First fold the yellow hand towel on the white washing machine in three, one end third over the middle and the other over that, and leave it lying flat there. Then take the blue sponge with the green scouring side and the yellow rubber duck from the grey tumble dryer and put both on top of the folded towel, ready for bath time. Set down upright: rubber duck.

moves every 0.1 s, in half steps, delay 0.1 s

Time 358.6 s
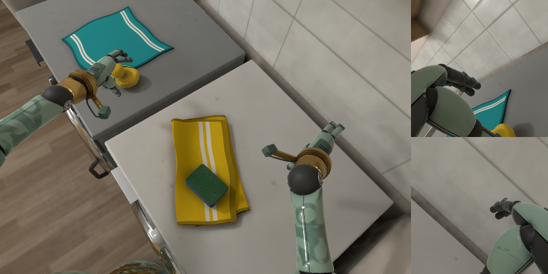C564 R570647313514594531572469562081t513469589i518610590m504611591e543625229 L452648363526587541473548416080t513507604i518414605m504415605e409610276

L447516558517486511500
L459514541515490508500
L478508521509494505500
hold
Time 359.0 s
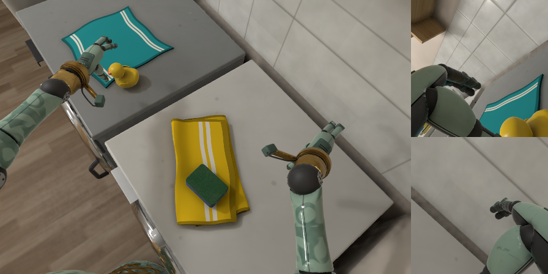C564 R570647313514594531572469562081t513469589i518610590m504611591e543625229 L442651376516583553477555420080t513507604i518414605m504415605e410619282

hold
hold
hold
hold
L497502494
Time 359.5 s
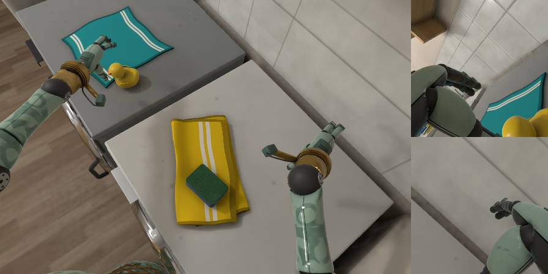C564 R570647313514594531572469562081t513469589i518610590m504611591e543625229 L442652376515583554477556420080t513507604i518414605m504415605e411620282

hold
hold
L502540504t500495500i500505500m500505500
L506576514501500499500t500496501i500503501m500502500
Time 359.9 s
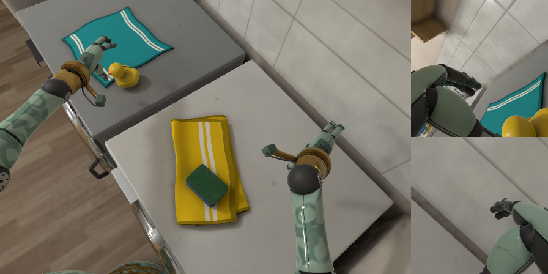C564 R570647313514594531572469562081t513469589i518610590m504611591e543625229 L442655377515583554477556420079t513506605i518415605m504415605e411622283

L506572517t500495501i500503501m500502500
L505550510t499500500i499500500m500501500
L500524500t500497500i500503500m500502500
Lt500498500
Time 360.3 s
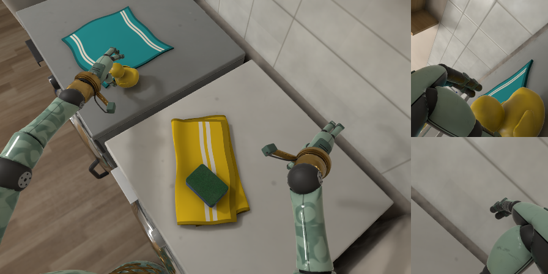C564 R570648313514594531572469562081t513469589i518610590m504611591e543625229 L444667380516583554477556420072t513503605i517418606m504418605e413632287

Lt500500499i500500499
Lt500499500i500499500m500502500
Lt500498500i500501500
Lt500501500i500500499m500500501
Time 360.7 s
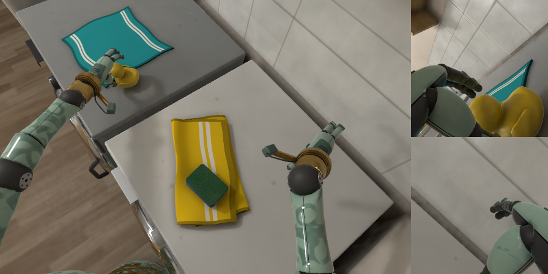C564 R570647313514594531572469562081t513469589i518610590m504611591e543625229 L444666380516583554477556421070t513501605i518419606m504420605e413633287

Li500500499m500499500
L497500492i500499500
hold
hold
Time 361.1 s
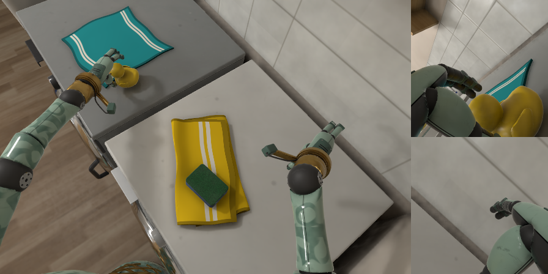C564 R570647313514594531572469562081t513469589i518610590m504611591e543625229 L444666380516583554477556421071t513502605i518419606m504419605e413632287

hold
Lt500497500i500503500m500504500
Li500504500m500505500
Lt500497500m500505500
Lt500497500i500503500m500505500
Lt500497500i500504500m500505500
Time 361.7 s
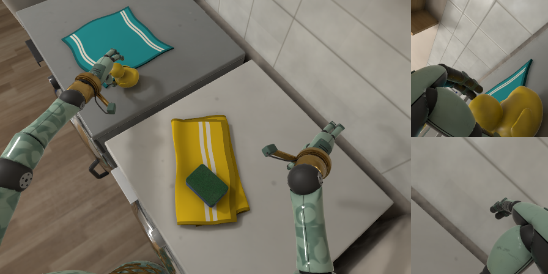C564 R570647313514594531572469562081t513469589i518610590m504611591e543625229 L444667380516583554477556421064t513499605i518423606m504423605e413632287

Lt500497500m500505500
Lt500497500i500503500m500505500
Lt500497500i500503500m500505500
Lt500497500i500504500m500505500
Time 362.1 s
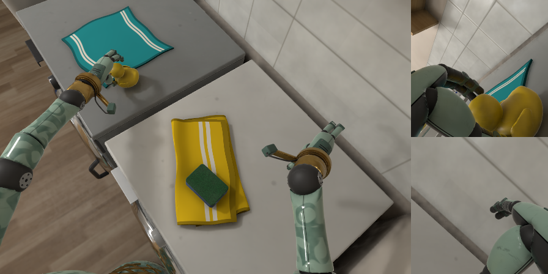C564 R570647313514594531572469562081t513469589i518610590m504611591e543625229 L444667380516583554477556421055t513496605i517427606m504430605e413632287

Lt500497500m500505500
Lt500497500i500504500m500505500
Lt500497500i500504500m500505500
Lt500496500i500504500m500505500
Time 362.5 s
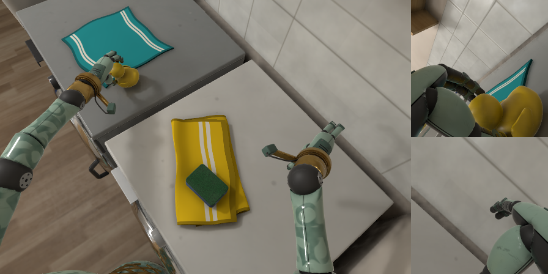C564 R570647313514594531572469562081t513469589i518610590m504611591e543625229 L444666380516583554477556421047t513493605i517431606m504435605e413632287

Li500505500m500499500
Lt500496500i500505500
Lt500496500i500506500
Lt500495500i500501500
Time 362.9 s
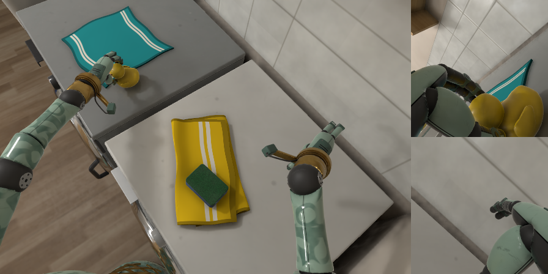C564 R570647313514594531572469562081t513469589i518610590m504611591e543625229 L444666380516583554477556421042t513490605i517436606m504436605e413632287

Lt500499500i500502500m500501500
Lt501494499i500505499m500503499
Lt501490498i500509498m500504499
Lt501487498i500510498m500504499
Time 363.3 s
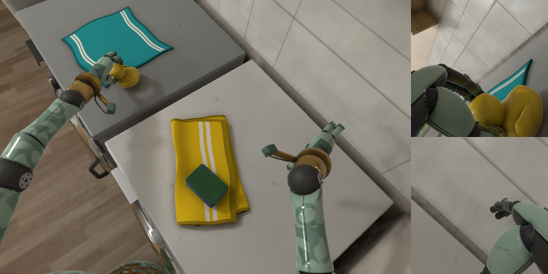C564 R570647313514594531572469562081t513469589i518610590m504611591e543625229 L444666380516583554477556421040t512488605i517437606m504436605e413632287

hold
Lm500504500
Lt501491499m500503500
hold
L497496492
L497480492
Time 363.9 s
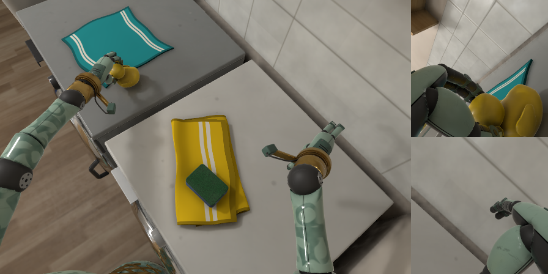C564 R570647313514594531572469562081t513469589i518610590m504611591e543625229 L444666380516583554477556420036t513487604i518438605m504439605e413632287

L499460489
L510444477500506500500
L528436463500512500500
L546444453500518500500
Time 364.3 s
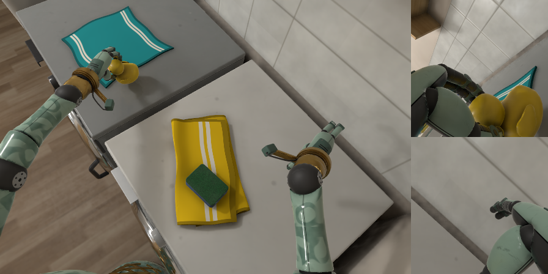C564 R570647313514594531572469562081t513469589i518610590m504611591e543625229 L446657377517583553475556421036t513487604i518439605m504439605e412624284

L560462444500522500500
L565474440500526500500t501488498
L568482440499528499500t501487498i499509498m500503499
L568488440500530497500t501486498i499510498
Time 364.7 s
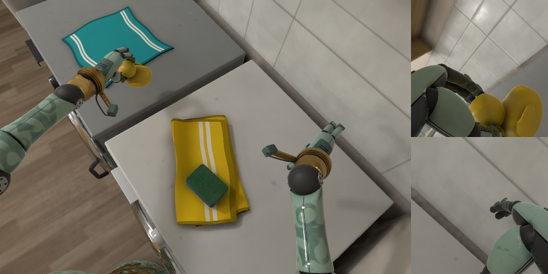C564 R570647313514594531572469562081t513469589i518610590m504611591e543625229 L460649366526583550462556427036t513487604i518439605m504439605e412616280

L568494438501534499500
L568500438500534500500i500510498
L567502439499534499500
L567504439499536499500
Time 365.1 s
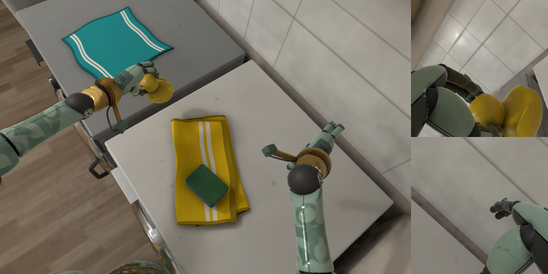C564 R570647313514594531572469562081t513469589i518610590m504611591e543625229 L474648355535583544447556436036t513487604i517439605m503439605e411615279

L567504439499536499500
L567504439500534497500
L565508440500534497500
L558520445500528500500
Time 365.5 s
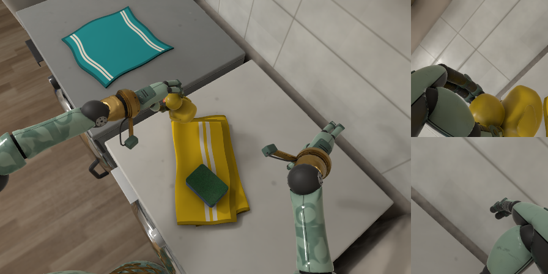C564 R570647313514594531572469562081t513469589i518610590m504611591e543625229 L492649340547583531431556454036t513487604i518439605m503439605e412622283

L549532453500518500500
L534536466499510499500t501488498i499508498
L517532478t501490499i499507499m500502500
L506518487
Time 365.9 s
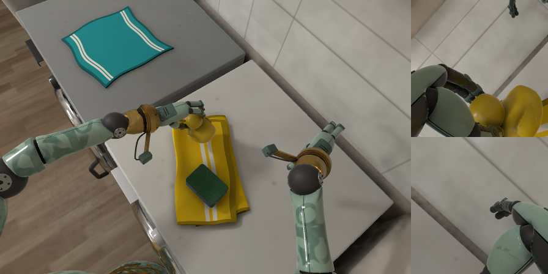C564 R570647313514594531572469562081t513469589i518610590m504611591e543625229 L501655332550583525426556462036t513487604i518439605m503439605e416625284

Li500507499
Lm500502499
hold
hold
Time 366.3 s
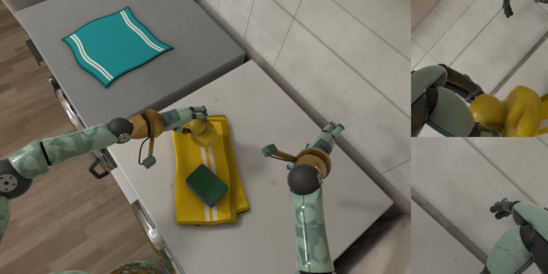C564 R570647313514594531572469562081t513469589i518610590m504611591e543625229 L503657331550583525426556462036t513487605i518439605m503439605e417626284

hold
hold
L496498496
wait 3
L496510496501500499500
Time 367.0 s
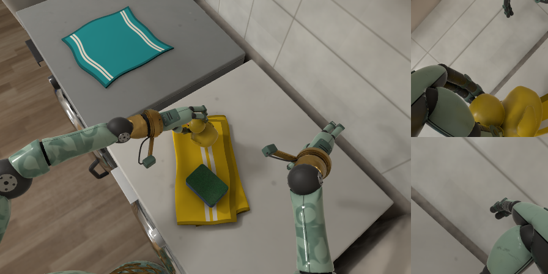C564 R570647313514594531572469562081t513469589i518610590m504611591e543625229 L503657331550583525426556462036t513487605i518439605m503439605e417626284

L497522497
L497526497
L497522497
L496514496
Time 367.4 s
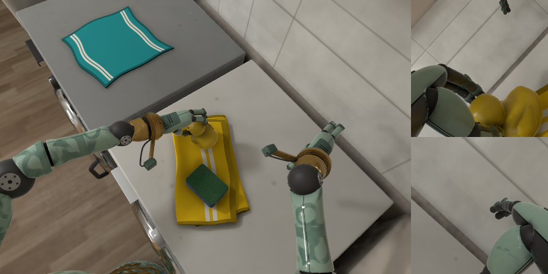C564 R570647313514594531572469562081t513469589i518610590m504611591e543625229 L503662332551583525426556463036t513487605i518439605m503439605e417629285

hold
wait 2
Lt500495500i500504500m500501500
Lt499500500i500501500m500501500
Lt500501500i500498500m500498500
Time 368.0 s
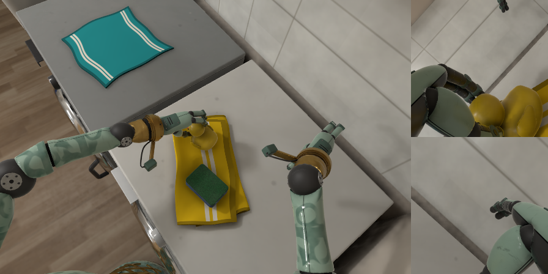C564 R570647313514594531572469562081t513469589i518610590m504611591e543625229 L503663332551583525426556463037t512488605i518438606m503439605e417629285

Lt500503500i500497500m500497500
Lt500504500i500496500m500495500
Lt500507500i500491500m500491500
Lt500513499i500485499m500485500
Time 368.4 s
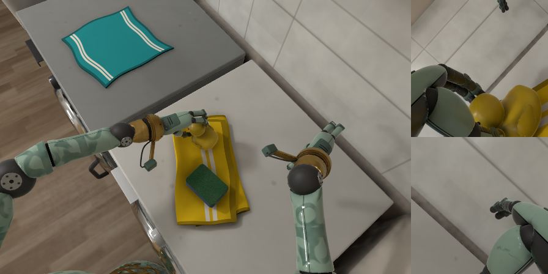C564 R570647313514594531572469562081t513469589i518610590m504611591e543625229 L503663332551583525426556463046t512492605i518433606m503434605e417629285

Lt500510499
Lm500491500
Lt501502500i500497500
hold
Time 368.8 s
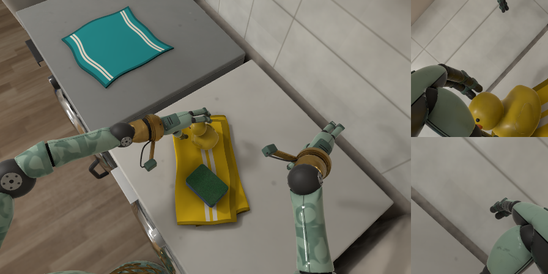C564 R570647313514594531572469562081t513469589i518610590m504611591e543625229 L503663332551583525426556463069t513501604i518420605m503421605e417629285

hold
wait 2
L488462492
L478426488501498499500
L463420485
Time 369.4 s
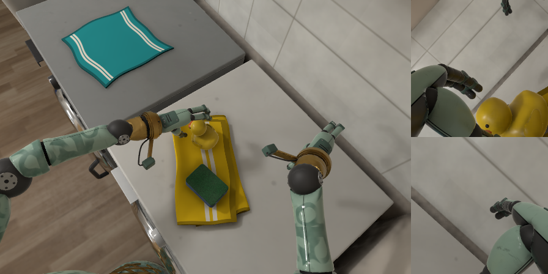C564 R570648313514594531572469562081t513469589i518610590m504611591e543625229 L501655331551582526427557462069t513501604i518420605m503420605e415624283

L447430484500500500500
L431448486
L420464489
L413474491
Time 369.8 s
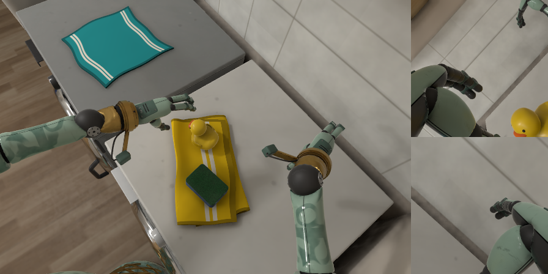C564 R570647313514594531572469562081t513469589i518610590m504611591e543625229 L487642329551582526427557462069t513501604i518420605m503420605e401614280

L410480491
L410482491
L417484490
L447490492
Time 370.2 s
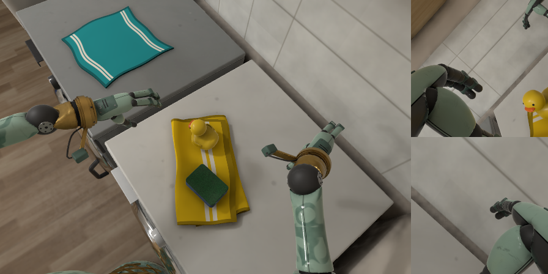C564 R570647313514594531572469562081t513469589i518610590m504611591e543625229 L468638327551582526427557462069t513501604i518420605m503420605e384613277

hold
hold
hold
hold
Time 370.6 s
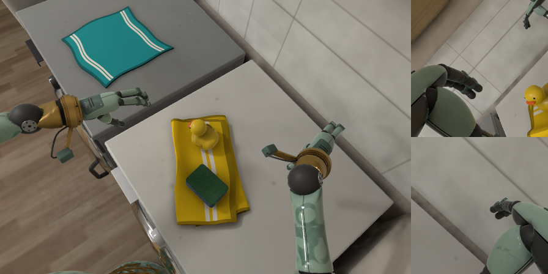C564 R570648313514594531572469562081t513469589i518610590m504611591e543625229 L466638327551582526427557462069t513501604i518420605m503420605e382613276

hold
hold
L496500499
hold
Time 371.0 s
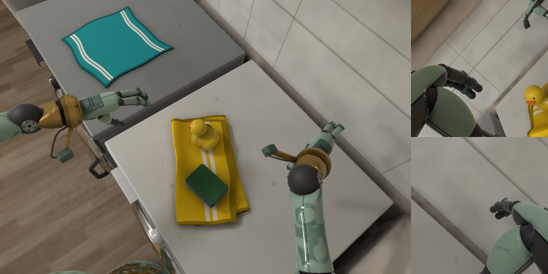C564 R570647313514594531572469562081t513469589i518610590m504611591e543625229 L466638327551582526427557462069t513501604i518420605m503420605e382613276

hold
hold
hold
hold
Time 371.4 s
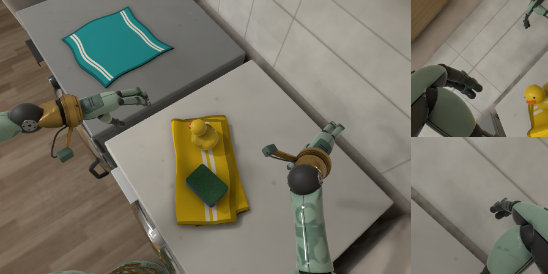C564 R570647313514594531572469562081t513469589i518610590m504611591e543625229 L466638328551582526427557462069t513501604i518420605m503420605e382613276

hold
hold
hold
hold
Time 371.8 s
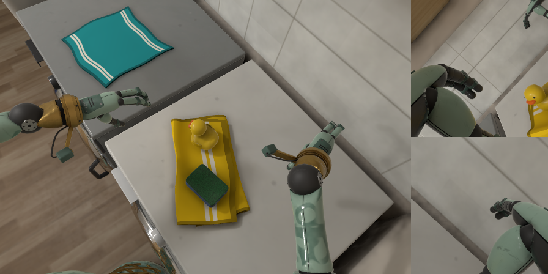C564 R570647313514594531572469562081t513469589i518610590m504611591e543625229 L466638327551582526427557462069t513501604i518420605m503420605e382613276

done
